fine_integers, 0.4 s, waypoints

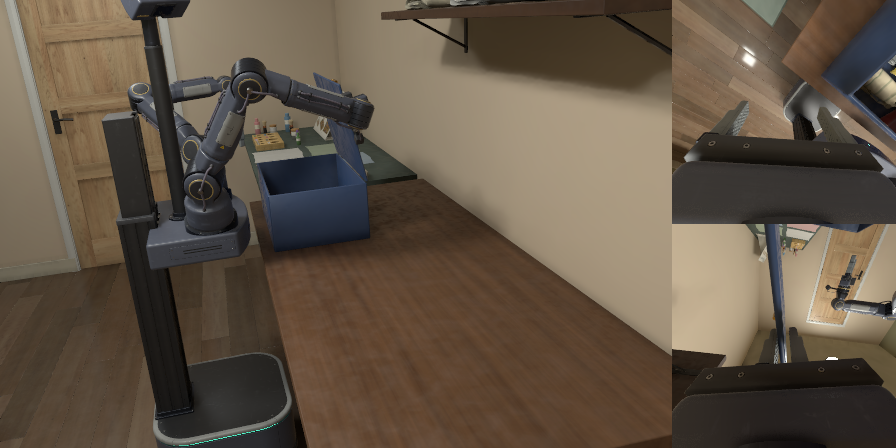R 506 -100 445, 2 100 0, -97 2 -23, 15. L 186 466 261, 0 0 -100, 50 -87 0, 100. Base. Camera 88 -1906 711, 19 92 -33, 97 -23 -8
50628,-9954,44512,-12923,10540,10215,1465,18576,46565,26145,-30339,-8138,-81,10006,0,0,0

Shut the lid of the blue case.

47375,-9879,43597,-13480,9460,9296,1422,18564,46553,26156,-30337,-8137,-89,10006,-4,-7,1
